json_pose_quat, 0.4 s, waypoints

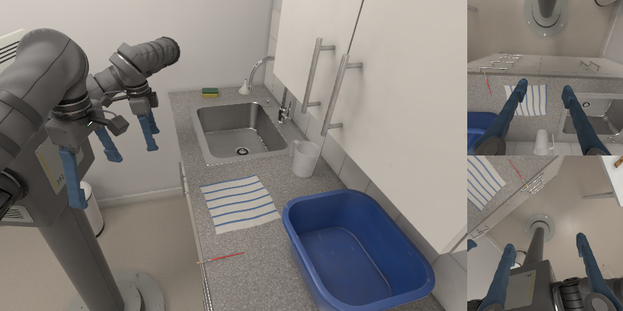R 322 -210 388, 0 1 -100, -15 -99 -1, 124. L 342 102 270, 10 4 -99, -18 98 2, 73. Camera 604 -638 814, 0 78 -63, 100 3 4
{"right": {"position": [0.322, -0.210, 0.388], "rotation": [0.005, -0.997, 0.076, 0.000], "gripper": 0.124}, "left": {"position": [0.342, 0.102, 0.270], "rotation": [0.051, -0.091, 0.994, 0.017], "gripper": 0.073}}

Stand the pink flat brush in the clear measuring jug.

{"right": {"position": [0.317, -0.302, 0.419], "rotation": [0.000, -0.982, 0.191, 0.000]}, "left": {"position": [0.403, 0.013, 0.183], "rotation": [0.115, -0.113, 0.987, 0.023], "gripper": 0.048}}
